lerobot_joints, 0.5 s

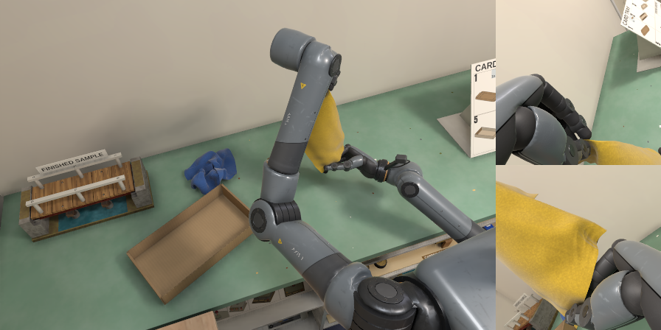R joints 1 11 -26 121 46 -30 60, 536 43 156, 9 100 0, 100 -9 0, 0, tips 15 38 125, 24 48 124, 6 48 125, -13 47 121. L joints 69 27 -11 97 69 -101 0, 594 36 387, 7 -12 -99, -49 86 -14, 0, tips 16 -40 122, 24 -55 125, 6 -54 124, -13 -48 121. Torso joints 652. Camera -50 464 1027, 60 -19 -77, -38 -92 -7
{"right_j1.pos": 0.6, "right_j2.pos": 11.4, "right_j3.pos": -26.0, "right_j4.pos": 120.7, "right_j5.pos": 45.6, "right_j6.pos": -30.1, "right_j7.pos": 59.8, "right_grip.pos": 0, "right_thumb_x.pos": 15.4, "right_thumb_y.pos": 38.2, "right_thumb_z.pos": 124.5, "right_index_x.pos": 23.6, "right_index_y.pos": 48.0, "right_index_z.pos": 124.0, "right_middle_x.pos": 5.6, "right_middle_y.pos": 48.5, "right_middle_z.pos": 125.1, "right_ring_x.pos": -12.6, "right_ring_y.pos": 47.4, "right_ring_z.pos": 121.3, "left_j1.pos": 68.6, "left_j2.pos": 26.8, "left_j3.pos": -11.1, "left_j4.pos": 96.6, "left_j5.pos": 69.2, "left_j6.pos": -101.3, "left_j7.pos": -0.3, "left_grip.pos": 0, "left_thumb_x.pos": 16.3, "left_thumb_y.pos": -40.4, "left_thumb_z.pos": 122.4, "left_index_x.pos": 24.2, "left_index_y.pos": -54.7, "left_index_z.pos": 124.6, "left_middle_x.pos": 5.6, "left_middle_y.pos": -53.7, "left_middle_z.pos": 124.0, "left_ring_x.pos": -12.7, "left_ring_y.pos": -48.3, "left_ring_z.pos": 121.3, "t1.pos": 652.4}

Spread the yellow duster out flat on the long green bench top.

{"right_j1.pos": 2.0, "right_j2.pos": 14.1, "right_j3.pos": -24.2, "right_j4.pos": 122.3, "right_j5.pos": 46.9, "right_j6.pos": -32.8, "right_j7.pos": 60.4, "right_grip.pos": 0, "right_thumb_x.pos": 18.9, "right_thumb_y.pos": 60.7, "right_thumb_z.pos": 116.0, "right_index_x.pos": 22.7, "right_index_y.pos": 36.9, "right_index_z.pos": 119.7, "right_middle_x.pos": 5.6, "right_middle_y.pos": 41.7, "right_middle_z.pos": 121.6, "right_ring_x.pos": -12.6, "right_ring_y.pos": 47.8, "right_ring_z.pos": 121.3, "left_j1.pos": 68.2, "left_j2.pos": 27.1, "left_j3.pos": -11.6, "left_j4.pos": 98.5, "left_j5.pos": 68.1, "left_j6.pos": -102.0, "left_j7.pos": 2.8, "left_grip.pos": 0, "left_thumb_x.pos": 18.9, "left_thumb_y.pos": -52.0, "left_thumb_z.pos": 118.3, "left_index_x.pos": 23.2, "left_index_y.pos": -44.9, "left_index_z.pos": 120.7, "left_middle_x.pos": 5.6, "left_middle_y.pos": -50.6, "left_middle_z.pos": 122.8, "left_ring_x.pos": -12.8, "left_ring_y.pos": -48.3, "left_ring_z.pos": 121.3, "t1.pos": 652.4}
